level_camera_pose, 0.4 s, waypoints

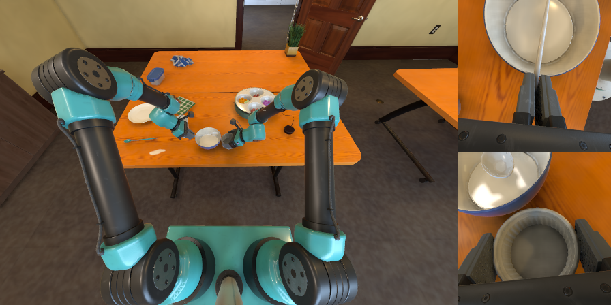R -4 710 582, -78 58 25, 31 0 95, 89. L -213 657 569, 56 83 7, 14 -1 -99, 6. Camera 750, 0 82 57, 100 0 0
R499678396422558525531500595089 L447664392556583507514499401006

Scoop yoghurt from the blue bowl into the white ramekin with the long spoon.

R499677396422558525531500595079 L445662392541591505514499401000
